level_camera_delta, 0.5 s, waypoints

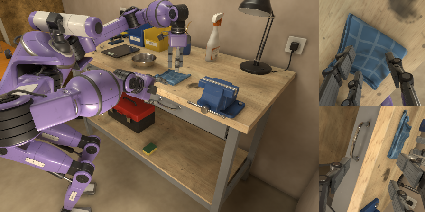R -13 459 814, 42 56 71, 28 -83 48, 77. L 84 424 1015, 0 100 0, 6 0 -100, 51. Camera 1397, 0 55 84, 100 0 0

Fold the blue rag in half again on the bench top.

R500500500 L505542495500500500489
